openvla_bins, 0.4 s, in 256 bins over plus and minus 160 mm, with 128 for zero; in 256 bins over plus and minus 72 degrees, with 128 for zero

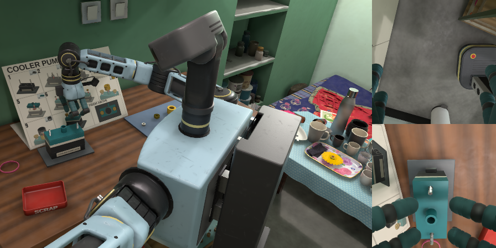R -382 -29 1183, -10 83 55, 59 49 -64, 28, tips 18 -22 109, 19 22 109, -19 22 109, -19 -22 109. L -463 282 559, -11 83 55, 44 -45 78, 112, tips 19 66 131, 19 -66 131, -19 -66 131, -19 66 131. Base. Camera 811, 11 -83 -55

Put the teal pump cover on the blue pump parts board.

116 132 122 128 128 128 65 128 128 128 128 128 128 128 128 128 128 128 128 128 128 128 128 128 128 255 128 128 128 128 128 128 128 128 128 128 128 128 128 128 128
